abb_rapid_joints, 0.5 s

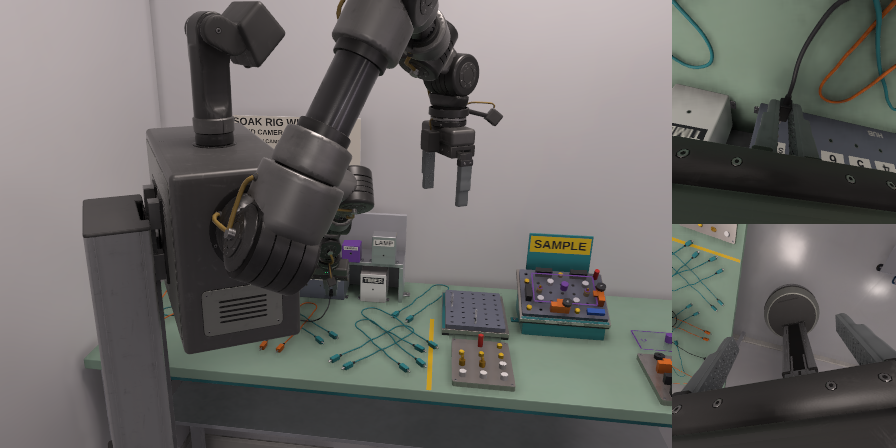R joints 153 -4 -135 101 -28 53 -161, 456 -28 559, 0 0 -100, 0 -100 0, 110. L joints 74 7 126 77 31 -18 -109, 477 625 63, 19 36 -91, -88 47 0, 12. Torso joints 920. Base. Camera -119 -993 883, 33 88 -33, 94 -35 0
T_ROB_R: MoveAbsJ [153.0,-3.8,-135.2,100.9,-27.8,53.5,-160.5], vmax, fine, tool0;
T_ROB_R: g_MoveTo 110.0;
T_ROB_L: MoveAbsJ [73.8,7.1,125.7,76.9,31.0,-17.8,-109.2], vmax, fine, tool0;
T_ROB_L: g_MoveTo 11.8;
Set_torso [919.6];
Set_base [0.0,0.0,0.0];

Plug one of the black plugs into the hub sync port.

T_ROB_R: MoveAbsJ [153.0,-3.7,-135.2,101.0,-27.8,53.4,-160.6], vmax, fine, tool0;
T_ROB_L: MoveAbsJ [71.9,10.0,124.8,70.8,31.9,-16.3,-109.5], vmax, fine, tool0;
T_ROB_L: g_MoveTo 0.0;
Set_base [0.1,0.0,0.0];
